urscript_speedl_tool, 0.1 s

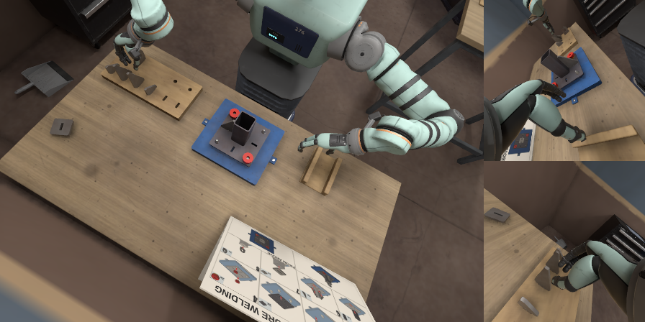R -266 577 476, -10 98 -17, -87 0 50, 18, tips 12 24 105, 18 55 105, 3 54 105. L 286 572 224, 0 100 0, 99 0 -16, 70, tips 13 2 105, 18 -81 106, 3 -81 105. Base. Camera 690, 11 95 30, 99 -12 0

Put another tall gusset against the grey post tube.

speedl(in_tool([0.004, 0.001, 0.009, 0.00, 0.00, 0.00]), a=5) # right
rq_move(197) # right
set_thumb([0.000, 0.000, 0.000]) # right
set_index([0.000, 0.000, 0.000]) # right
set_middle([0.000, 0.000, 0.000]) # right
speedl(in_tool([0.000, 0.000, 0.000, 0.00, 0.00, 0.00]), a=5) # left
rq_move(33) # left
set_thumb([0.000, 0.000, 0.000]) # left
set_index([0.000, 0.000, 0.000]) # left
set_middle([0.000, 0.000, 0.000]) # left
set_base([0.000, 0.000, 0.00])
